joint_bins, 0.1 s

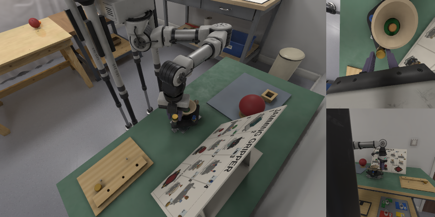R joints -39 92 82 123 84 96 151, 608 -152 99, 0 1 -100, 82 57 0, 31. Torso joints 624. Base. Camera 887 -409 618, -51 38 -77, 67 73 -9

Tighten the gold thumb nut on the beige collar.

128 128 128 128 128 128 128 90 128 128 128 128
